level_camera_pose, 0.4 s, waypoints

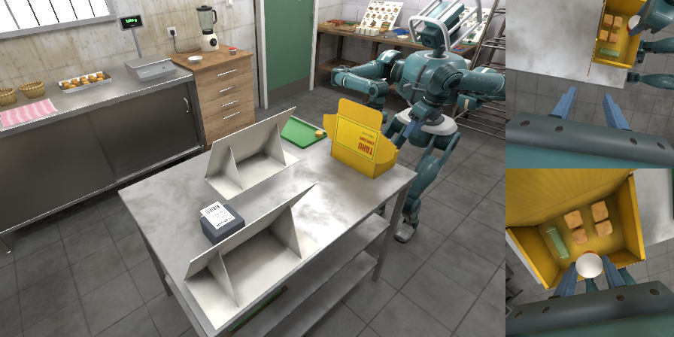R 478 689 1129, -2 100 -1, -49 -1 87, 44. L 523 537 886, -16 97 18, 81 3 58, 50. Base. Camera 1634, -4 60 80, 100 6 0
R620672532498600499451499587044 L631634472484597518581503558050 B500500500

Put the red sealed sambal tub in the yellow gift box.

R624690531498600499441500581040
